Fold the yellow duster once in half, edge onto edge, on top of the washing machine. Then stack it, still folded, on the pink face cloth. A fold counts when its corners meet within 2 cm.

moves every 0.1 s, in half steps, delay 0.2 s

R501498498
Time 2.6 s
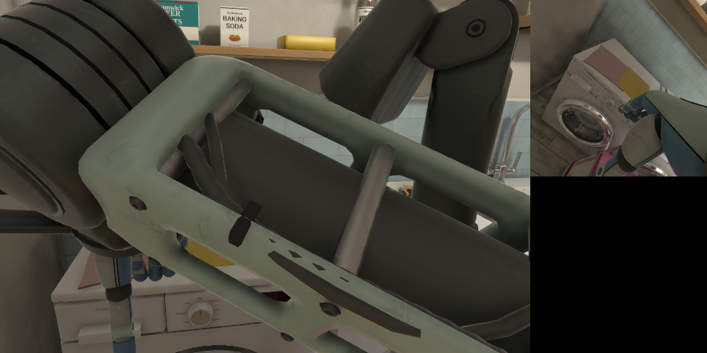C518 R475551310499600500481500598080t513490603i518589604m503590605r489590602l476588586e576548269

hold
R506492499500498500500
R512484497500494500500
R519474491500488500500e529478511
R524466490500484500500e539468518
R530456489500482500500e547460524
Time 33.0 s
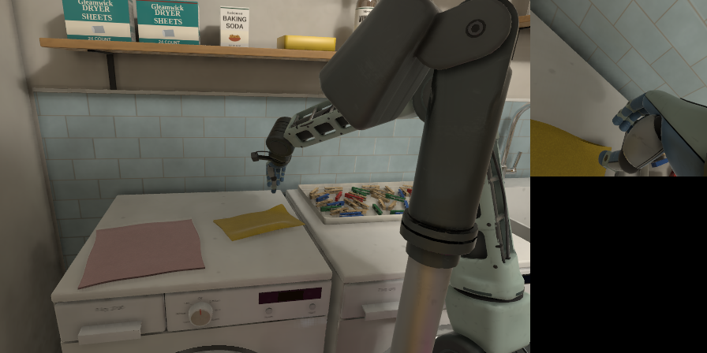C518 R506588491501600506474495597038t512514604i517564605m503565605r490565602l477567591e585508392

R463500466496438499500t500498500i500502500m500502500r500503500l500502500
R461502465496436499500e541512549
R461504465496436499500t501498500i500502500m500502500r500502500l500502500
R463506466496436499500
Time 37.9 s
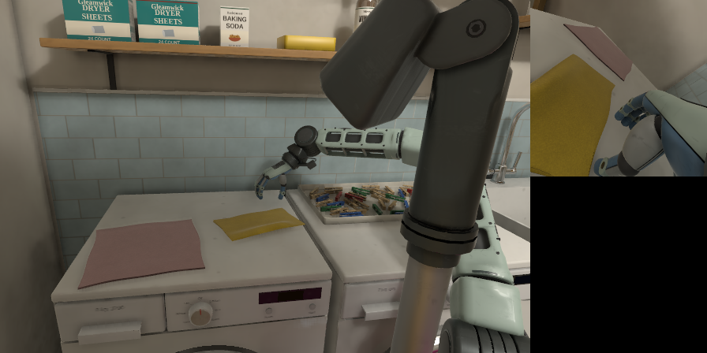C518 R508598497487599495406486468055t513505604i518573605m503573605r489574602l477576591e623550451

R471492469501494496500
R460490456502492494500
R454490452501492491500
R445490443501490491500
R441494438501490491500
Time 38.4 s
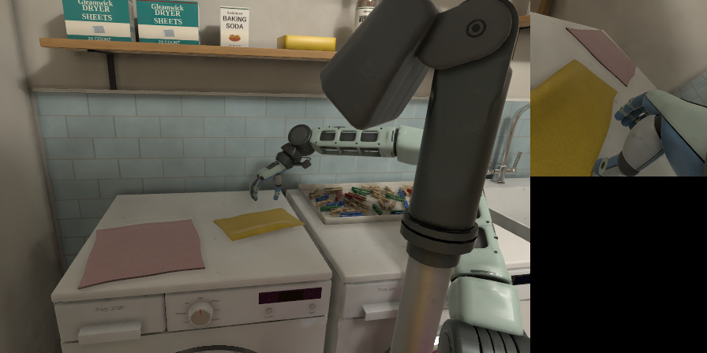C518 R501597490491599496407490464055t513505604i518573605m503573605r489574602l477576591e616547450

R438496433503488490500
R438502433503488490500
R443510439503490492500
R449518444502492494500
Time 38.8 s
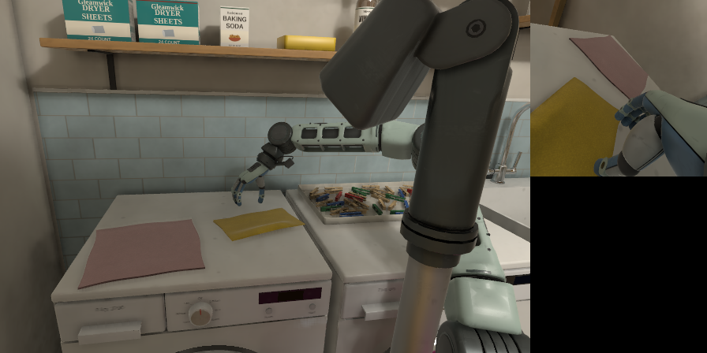C518 R488596477499600497410498456055t513505604i518573605m503573605r489574602l477576591e604543448

R463530459e470510508
R476538472
R488536486500498500500
R494530491
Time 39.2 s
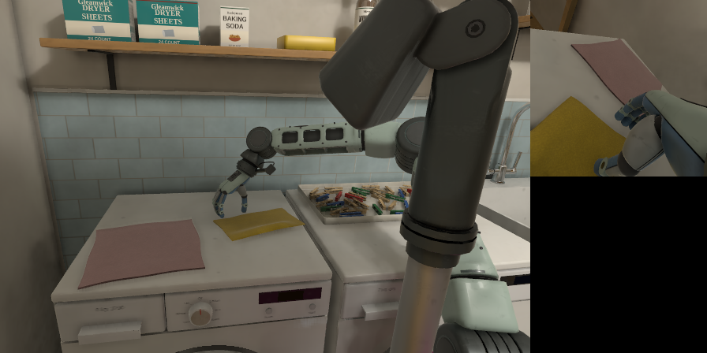C518 R479602467503600498412501452055t513505604i518573605m503573605r489574602l477576591e597544448

R500522497
R501512498
R501506498
hold
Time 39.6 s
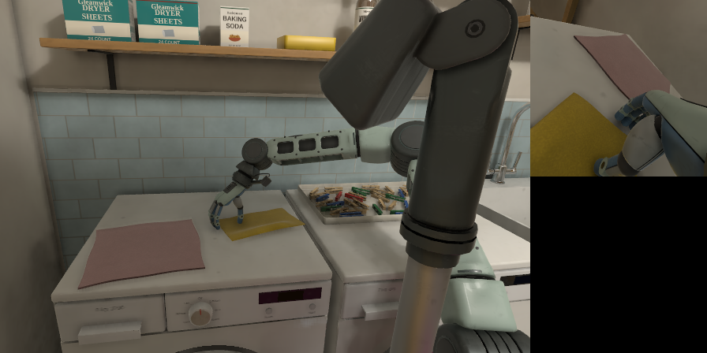C518 R478608465503600498413502451055t513505604i518573605m503573605r489574602l477576591e596546450

hold
R503502500t500506500i500494500m500495500r500496500l500494500
R506504502
R508504503i500494500r500495500l500495500
R506504502t500505500i500495500m500495501r500495500l500495500
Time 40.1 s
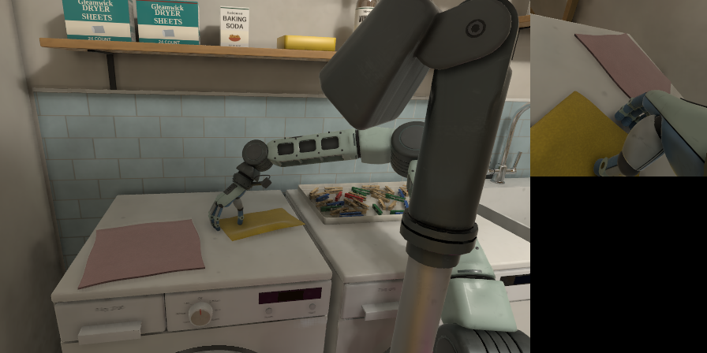C518 R478609466503600498413501451052t513507604i518571605m503573605r490572602l477572592e596546450

R506504502t500505500i500495500m500496501r500495500l500494500
R508504503i500495500m500495500r500495500
R508504503t500504500i500495500m500495500r500495500l500495500
R507504500t499504500i500495500m500495500r500495500l500495500
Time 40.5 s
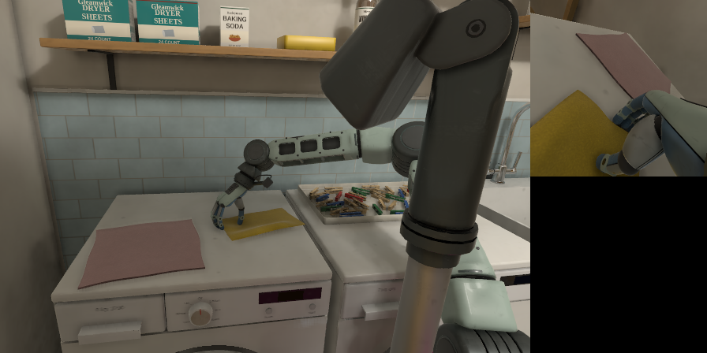C518 R479608466503600498413501451042t513512604i518564605m503570605r490566602l477565592e597546450

R507504500501500498500t499504500i500495500m500496500r500494500l500495500
R509504501i500495500m500496500r500494500l500495500
R508504503500500497500t500504500i500494500m500496500r500494500l500495500
R508504503m500496500r500494500l500495500
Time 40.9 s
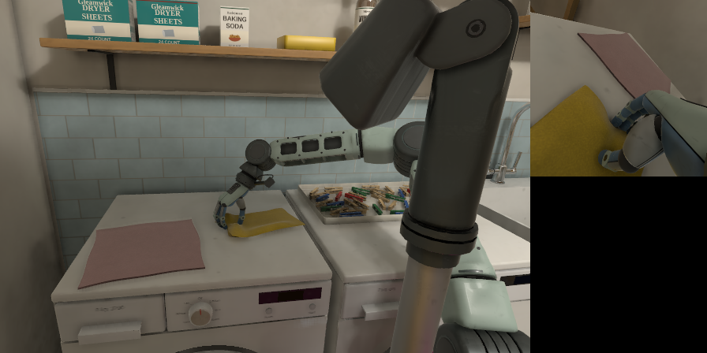C518 R480608467503600498413502451034t513516604i518562606m503564605r490560603l477559592e598545450

R508506503501500498500t500504500i500493499m500496500r500494500l500495500
R509506501i500493499m500495500r500494499l500495500
R509506501501500498500t499503500i500497499m500495500r500493499l500495500
R508504503t499503500i500500499m500496500r500494500l500495500
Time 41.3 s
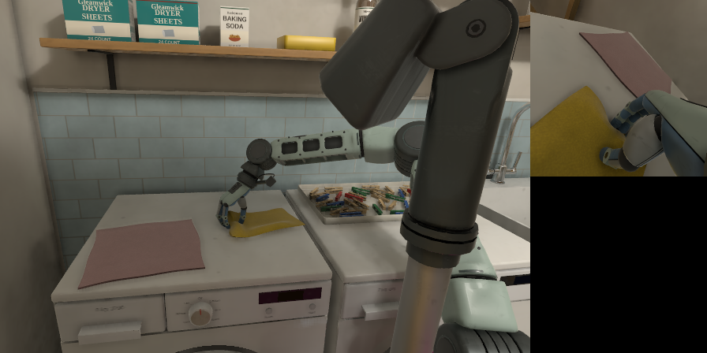C518 R481608468504600498413503451027t513519604i518558606m503560605r490553603l477553592e598545449

R508504503501502498500t499503500i500501500m500496500r500495500l500495500
R508504503t500503500i500502500m500496500r500495500l500495500
R506504502501500496500t499503501r500494500l500495500
R506504502t499503500m500496500r500495500l500495500
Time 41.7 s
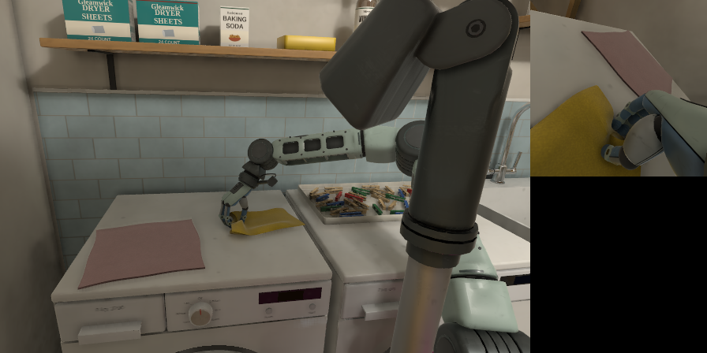C518 R483609468505600499413504452020t513523604i518556605m503556605r489546602l477547592e599545449

R506504502502500497500t499504500i500501500m500496500r500494500l500495500
Rt499505500
Ri500501500m500496500
Rt499505500m500495500
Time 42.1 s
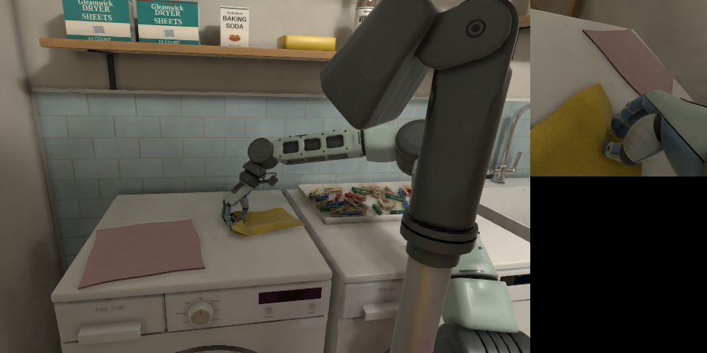C518 R483608469507600500413506451017t513526604i518558605m503553605r489540603l476541592e599544448

Rt499501499i500501500
Rm501495500
Ri500501501m501494500
hold
Rt499501500i500501500m500494500
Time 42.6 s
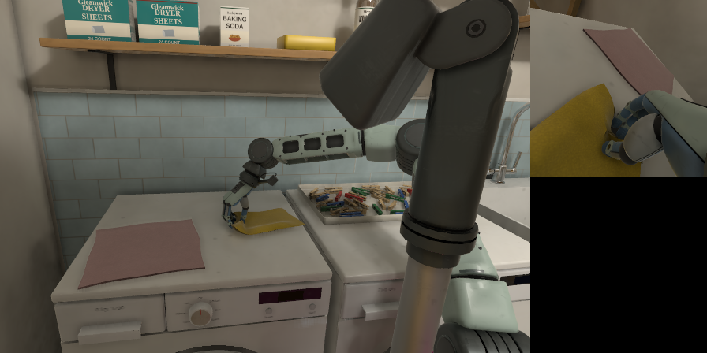C518 R483608469507600500413506451016t514525605i518559605m503550605r489538603l477540592e599544448

Rm500494499
Rm500494499
Rm500494499
Rm500494500
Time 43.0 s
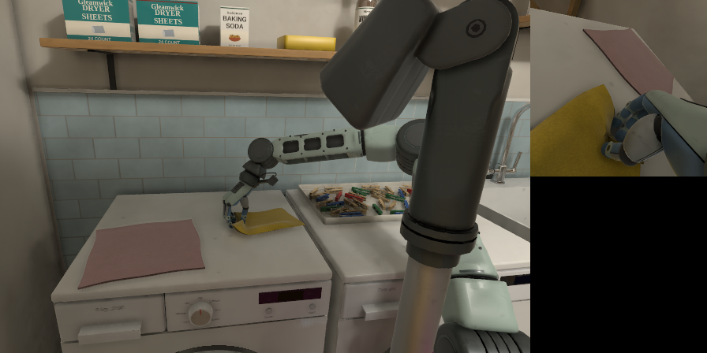C518 R483608469507600500413506451015t514524605i518559605m503546606r489538603l477540592e599544448

Rm500494500
Rm500494500
Rt500518494i500493499m501496497r500508500l500508500
Rt503535484i499483495m501492494l500507500
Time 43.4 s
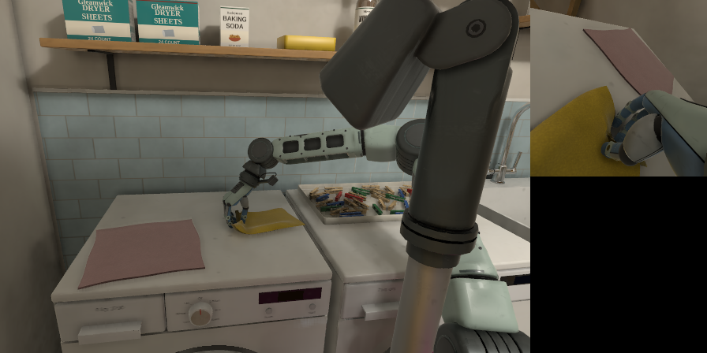C518 R483608469507600500413506451013t514524605i518560605m503541606r489538602l477540592e599544448

Rt506545471i499476491m502488491r500506500
Rt505539473
Rm503486493r500499500l500499500
Rt504536474i500482492m503484492
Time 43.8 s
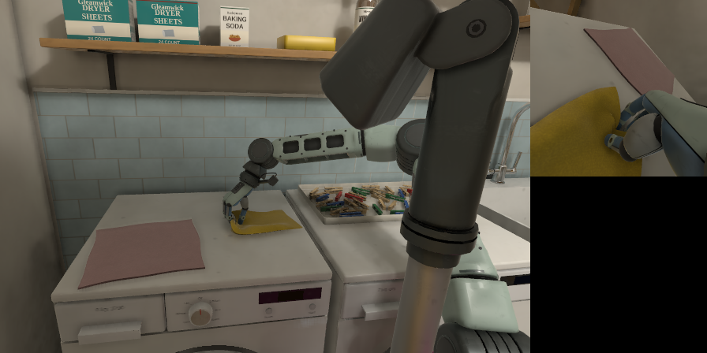C518 R484609469507600500413506452000t516535602i517552603m502543605r489545602l476546592e599544448

hold
Rr500499500
Ri501481492r500499500l500499500
Rm502483491
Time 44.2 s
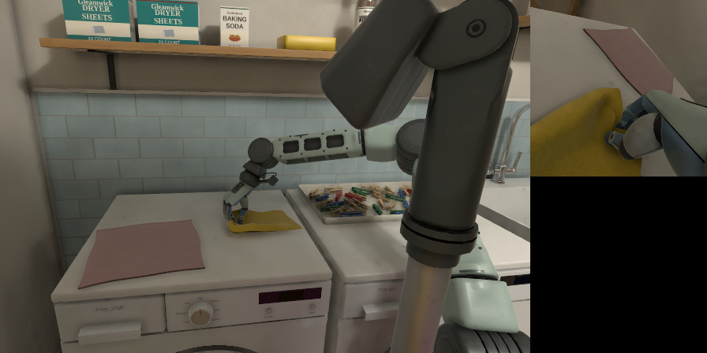C518 R484608469507600500413506451000t517537602i515552603m503543606r489544602l476545592e599544448

hold
Rt500531476r500499500
Rt498528479i504480492l501499500
Rt496524481m501490494r500499500
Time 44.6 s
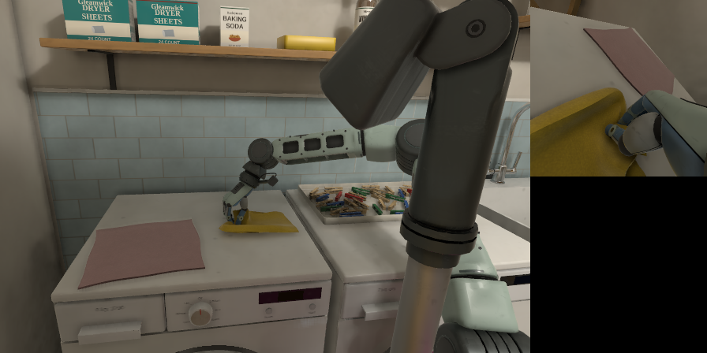C518 R484609469507600500413506451000t524546598i513553603m504536603r489543602l476544592e599544449

Rt494517487i503480492m501495497r500499500
Rl500499500
Rt491517487r500499500
Ri497479491
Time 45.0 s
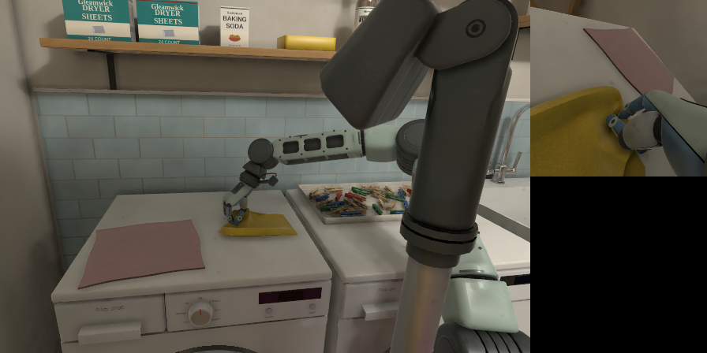C518 R484609469507600500413506452000t530552594i520552604m505528599r489542602l477543592e599544449

Rt489518486m500499500
hold
hold
hold
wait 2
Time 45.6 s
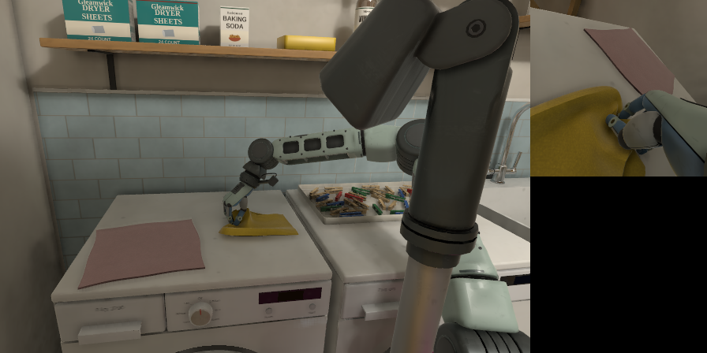C518 R484609469507600500413506451000t529553594i518552604m505527599r489541602l477543592e599544449

R501500498503500502500t492517487
R501498498506500505500t490508495i499485495m499507503r500504500l499504501
Rt487486506i499497499m498521506r500510500l499511501
Rt484470510i500505501m498530507r500514500l500517500
Rt483466510i501507502m499522504r500514500
Rt482467507i501509502m500516502l501507499
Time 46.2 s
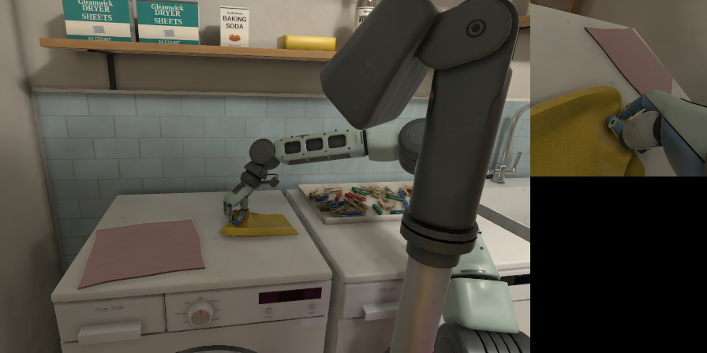C518 R484609469505600503413506452000t528549596i516551604m503539603r489547602l476550593e600543448

Rt488477501i501507501m501511501l501503499
Rt491483499m501509500
Rt495490499m500502500l500501500
Rt499496500i501504501
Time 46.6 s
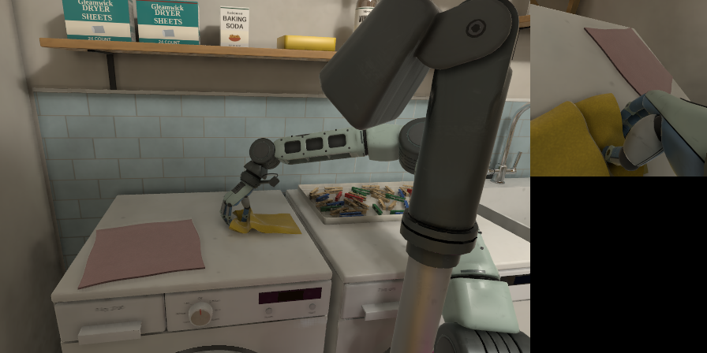C518 R484608469505600503413506452032t508514604i518558605m504559605r489559602l477560592e600543448

Rt505506500i500501500m499500500r500498500l500498500
Rt508528495i499490497m500495498r500497500l500496500
R500502497500500500500t509544486i499480493m500490497r500497500
Rt508544480i499476491m501487496r500496500l500496500
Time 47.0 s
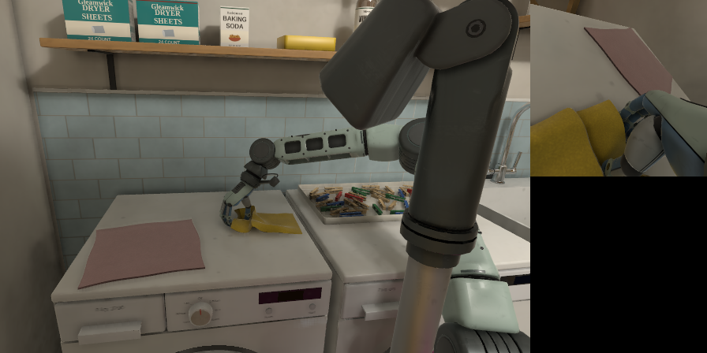C518 R484608469505600503413505452035t508511604i518558605m503560605r489558602l477560592e600543448

Rt505526487i499484494m500490497r500495500l500495500
Rt504512495i499487496m500493499r500493500l500493500
R501498498t503504500i500489498m500495500r500494500l500494500
Rt503498503i502492499m500497501r500495500l500495500
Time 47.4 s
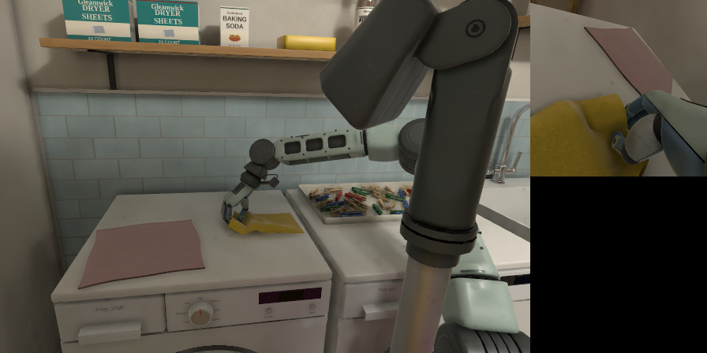C518 R484609469505600503413505452000t511540597i515549603m503552603r489553602l477554592e600543448

Rt503496503i501493499r500495500l500495500
Rt502495503i500494499m500497500r500495500l500496500
Rt502495502i500496499l500496500
Rt501495502r500497500
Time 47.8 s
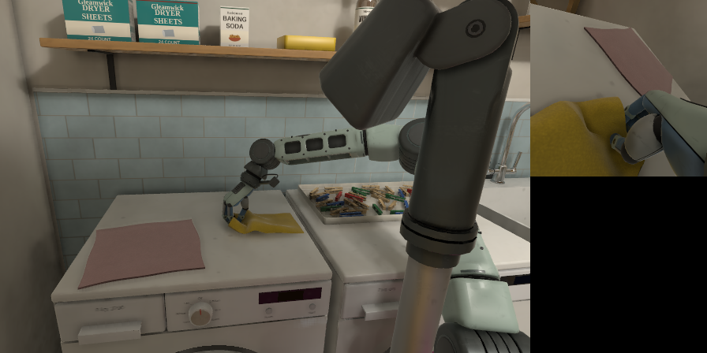C518 R484609469505600503413505452000t512537601i517547605m503550604r489546603l476547592e600543448

Rt501495502i500498500
Rm500500501
Rt501496502
Rr500499499l500499500
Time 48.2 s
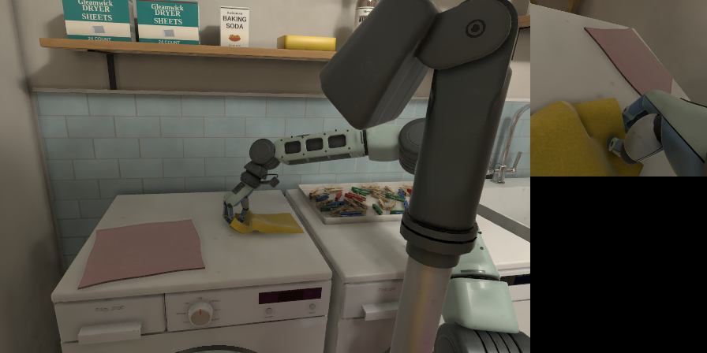C518 R484609469505600503413505452002t512532602i517546605m503548604r489543603l476544592e600543448

Rm500499500
R501502498499500502500t500497501r500499500
R497500498497500508500t500491502i501506501m500506501r500507502l499506502
R492498497493500513500t500481502i501519501m500516501r499518502l498520503
R491500496493500510500t500476501i500525500m500520500r499527500l500527501
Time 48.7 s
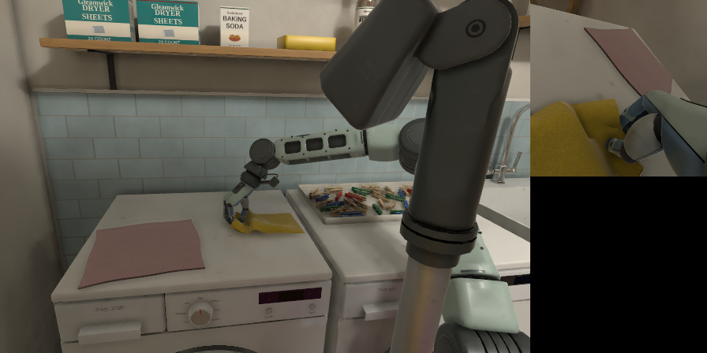C518 R483608469503600502413504452002t512531603i517545605m503547605r489542602l476543592e601544449

R491502496t500477500i500522499m500520499r500525499l502523498
R489504495t500480499r501516498l502514497
R489504495t500484499l501507498
R491502496t500488499
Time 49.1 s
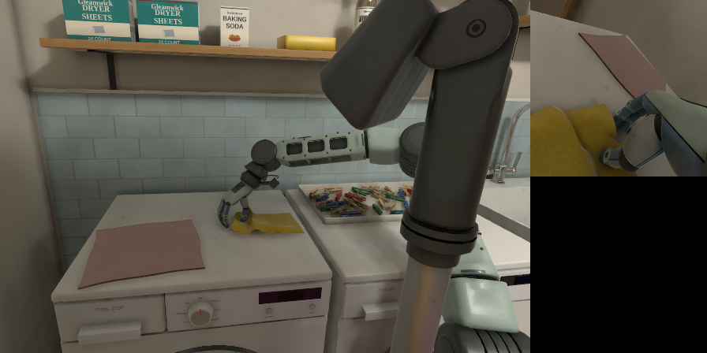C518 R481608468498600498413498452047t513510605i518571606m503570605r488570603l476570593e601546450

R490502497
R488502496t500497499
R488500496t499501500
R489500495t499504500
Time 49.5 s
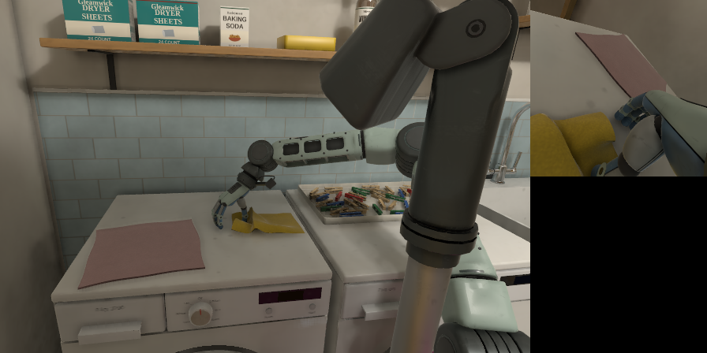C518 R479608467499600498413498452064t514497603i518573605m503574605r489574602l477574592e598546450

R489500495t499506501
R492498497t499507500
R497492498t499507500
R500480497503508500500t499506500
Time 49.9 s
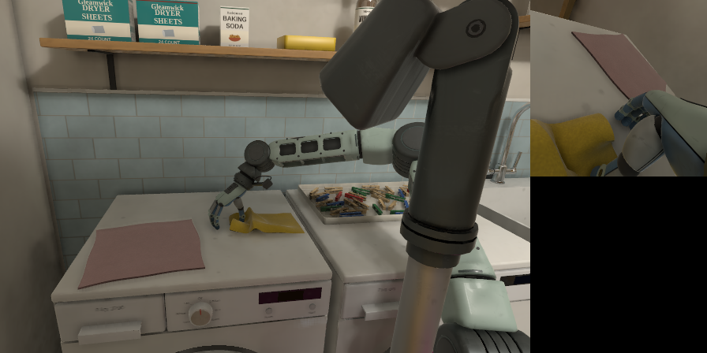C518 R476608467499600499412498452062t513499604i518573605m503574605r489574602l477574592e597546450

R500464497502516497500t500503501
R500454497502520497500
R500454497502518497500
R500470497502510497500
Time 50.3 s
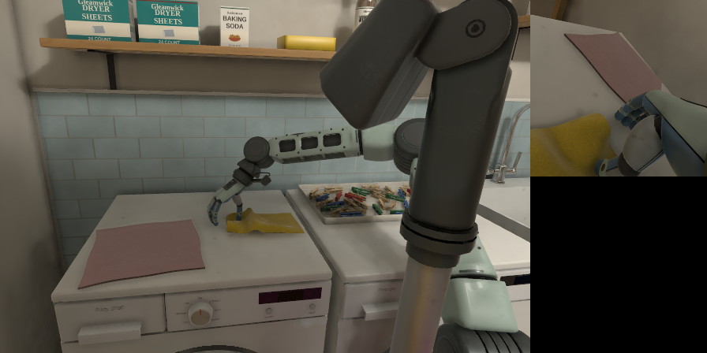C518 R476603467500600500409500459055t512505604i518573605m503574605r489574602l477574592e597540445

Rt500499500
hold
hold
R492508501496506512500
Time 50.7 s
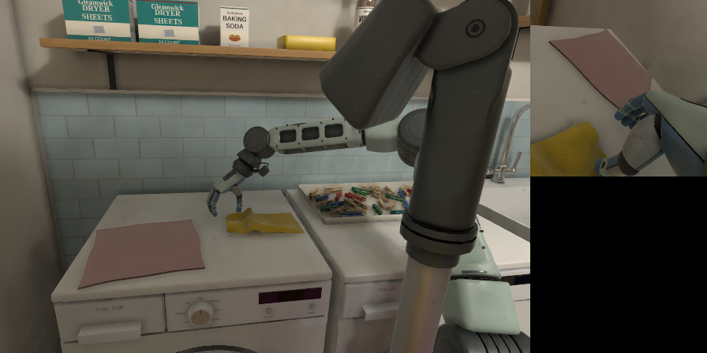C518 R476598467502600501406502465056t512505604i518573605m503574605r489574602l477574592e596537442

R484520505492512521500
R485530507491512523500
R488530503494510523500
R493524503
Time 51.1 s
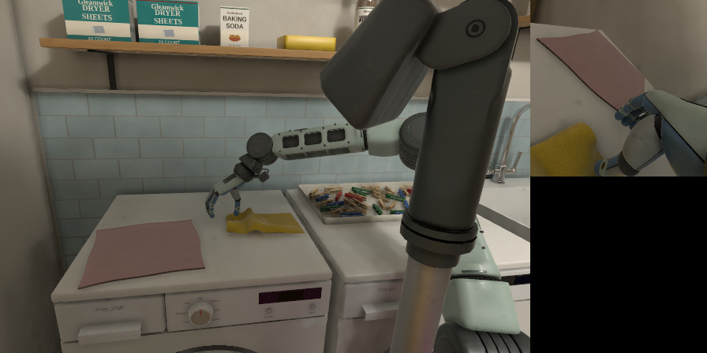C518 R473602468490599496405489471056t512505604i518574605m503574605r489574602l477574592e600541446

R498518499499502504500
R500510497
R498506499
R494502498
